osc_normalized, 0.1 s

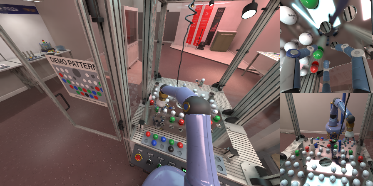R 614 209 123, 8 5 -100, -53 85 0, 55, tips 0 -35 146, 32 18 147, -31 18 147. Base. Head 20 39. Camera 20 180 779, 73 27 -63, 34 -94 0

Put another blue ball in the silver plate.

[-0.132, -0.052, 0.004, -0.016, -0.001, 0.000, 0.23, 0.000, 0.000, 0.000, 0.000, 0.000, 0.000, 0.000, 0.000, 0.000, 0.000, 0.000, 0.000, 0.000, 0.000]
